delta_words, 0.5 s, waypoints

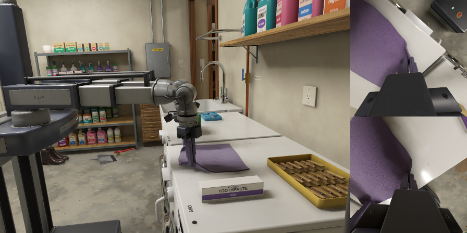R 42 336 778, 5 100 6, -66 8 -75, 3. L 33 336 978, 6 100 -5, -74 8 67, 6. Camera 1216, -1 22 98, 100 5 0

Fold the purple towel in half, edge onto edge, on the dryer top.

R right 3 up 6 near 2 tipaway 6 cw 1 tipleft 4 close 3 L right 3 up 6 away 2 tipnear 5 ccw 2 tipleft 5 open 1
